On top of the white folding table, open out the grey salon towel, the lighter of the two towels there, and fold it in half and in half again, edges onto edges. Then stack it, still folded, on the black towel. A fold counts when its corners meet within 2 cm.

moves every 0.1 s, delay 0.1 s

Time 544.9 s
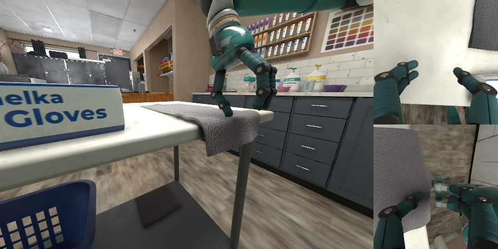C514 R526506310521593469553462424051t500466645i512534647m488534647e588446327 L381483269482595525582500558070t500544646i512458647m488457647e369464194 E466514

R507496491
R504489495t500499501
R499480501502500502500
R495474507505500504500
R491470515507503505500
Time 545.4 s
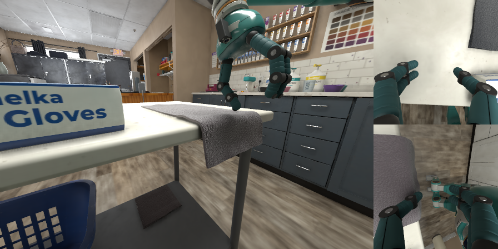C514 R528500307521593469553463424052t500465646i512534647m488534647e590445326 L381483269482595525582500558070t500544646i512458647m488457647e369464194 E466514

R488469521509506504500e497490499
R484474528509510503500
R481481533508514503500
R480486536507516502500
R480487537507517502500
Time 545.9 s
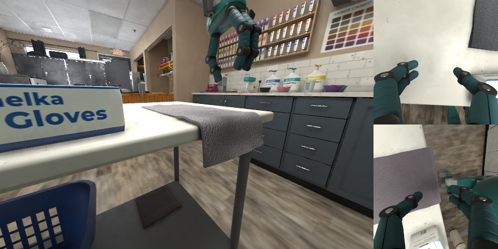C514 R520487322510598481540479411052t500465646i512534647m488534647e588441326 L381483269482595525582500558070t500544646i512458647m488457647e369464194 E466514

R479488537507517502500
R479488537508517502500e482494507
R479488537508516502500e483493506
R480488536508516502500
R483491531507514502500
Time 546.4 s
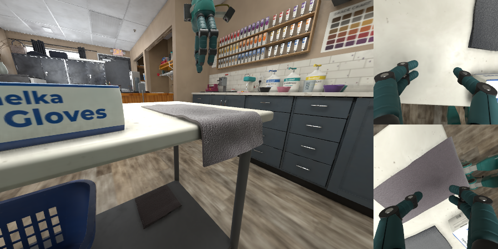C514 R508480343503600492510492401052t500465646i512534647m488534647e578439330 L381483269482595525582500558070t500544646i512458647m488457647e369464194 E466514

R486493524506511502500
R490494518504508501500
R493496512503505501500
R497498506
R499499502501501500500
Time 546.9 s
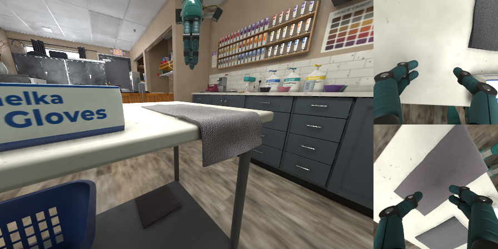C514 R502477354500600500494500400052t500465646i512534647m488534647e571438333 L381483269482595525582500558070t500544646i512458647m488457647e369464194 E466514

R500500500
hold
hold
hold
hold
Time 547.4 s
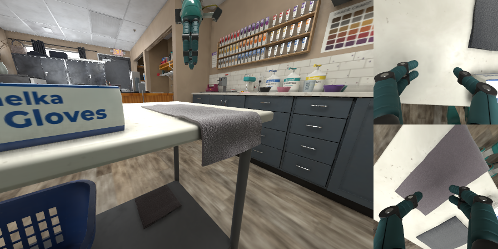C514 R502477354500600501493501400052t500465646i512534647m488534647e570437333 L381483269482595525582500558070t500544646i512458647m488457647e369464194 E466514

hold
hold
hold
R498506500500496500500t500496500i500505500m500505500
R496512501500491500500t500487500i500513500m500513500
R494517501500487500500t500482500i500518500m500518500
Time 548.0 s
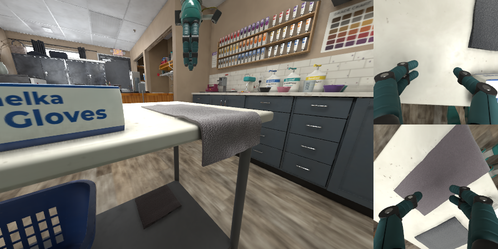C514 R501479354500600501497501400056t500463646i512536647m488536647e570438333 L381483269482595525582500558070t500544646i512458647m488457647e369464194 E466514

R493520502500485500500
R493522502500484500500t500492499
R493522501499484500500
R493522501500484500500
R493522501500484500500i500501500
